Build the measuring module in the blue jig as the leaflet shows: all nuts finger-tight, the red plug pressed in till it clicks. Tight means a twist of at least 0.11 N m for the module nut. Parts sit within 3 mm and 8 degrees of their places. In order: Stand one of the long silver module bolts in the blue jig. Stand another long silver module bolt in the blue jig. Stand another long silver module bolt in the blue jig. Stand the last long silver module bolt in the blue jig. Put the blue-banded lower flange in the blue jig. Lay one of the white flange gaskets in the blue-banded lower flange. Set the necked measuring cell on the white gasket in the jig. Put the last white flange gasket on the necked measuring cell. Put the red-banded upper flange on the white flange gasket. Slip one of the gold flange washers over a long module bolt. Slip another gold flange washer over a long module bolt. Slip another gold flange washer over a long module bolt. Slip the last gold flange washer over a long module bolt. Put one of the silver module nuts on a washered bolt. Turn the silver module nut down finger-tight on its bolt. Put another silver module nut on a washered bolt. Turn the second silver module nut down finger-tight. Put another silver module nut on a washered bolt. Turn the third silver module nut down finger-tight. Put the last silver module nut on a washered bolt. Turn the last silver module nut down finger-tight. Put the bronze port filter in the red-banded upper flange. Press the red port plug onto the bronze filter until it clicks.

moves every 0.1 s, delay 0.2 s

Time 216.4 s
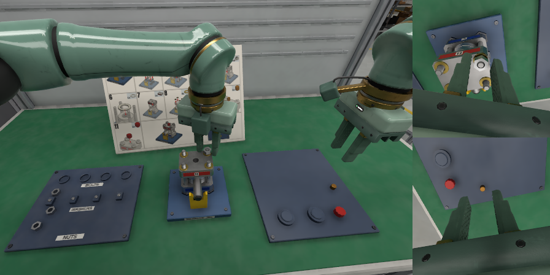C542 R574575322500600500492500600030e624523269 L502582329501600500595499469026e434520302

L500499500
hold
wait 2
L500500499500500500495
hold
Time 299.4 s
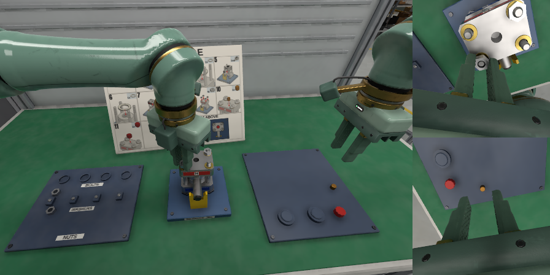C542 R574575322500600500492500600030e624523269 L488581318499600500580501440016e418521300

L500499500500540500500
L500499499500540500500
L500499499500540500500
L499499499500540500500
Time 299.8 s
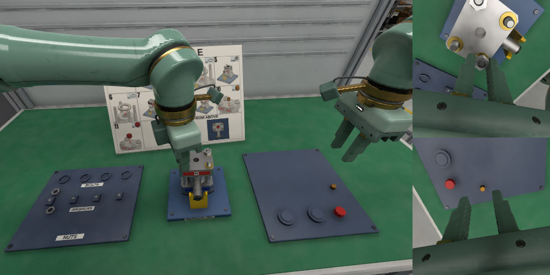C542 R574575322500600500492500600030e624523269 L488581318499600501533501406016e418519299

L499499499500540500500
L500499499500539500500
L500499500500540500500
L500499499500540500500
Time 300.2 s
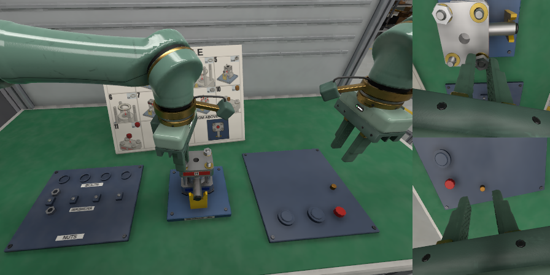C542 R574575322500600500492500600030e624523269 L487581318500600502474502404016e418517298

L500499499500540500500
L500499499500540500500
L500499499499540501500
L500499499500540501500
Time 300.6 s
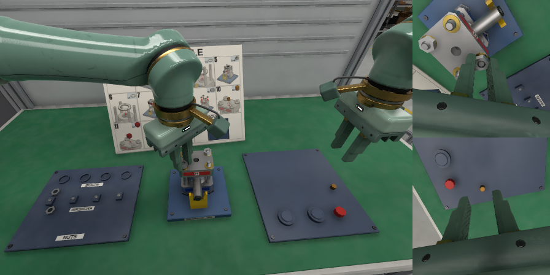C542 R574575322500600500492500600030e624523269 L487581318501600502424502435016e419515298

L500499499500540500500
L499499499500540500500
L500499499500539500500
L500499499500532500500
